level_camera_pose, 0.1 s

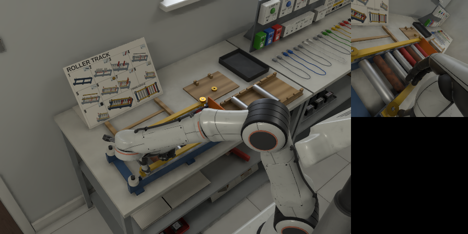R -77 989 777, 2 100 5, 53 -5 85, 76, tips 19 16 176, 33 113 178, 9 113 178, -14 57 94, -30 55 85. Base. Camera 1106, 0 70 72, 100 0 0
R481747444502600505553495585076t500500500i500500500m500500500r500500500l500500500 B500500500

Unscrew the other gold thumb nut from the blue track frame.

R480747449503600505554494584072t503504500l501500499
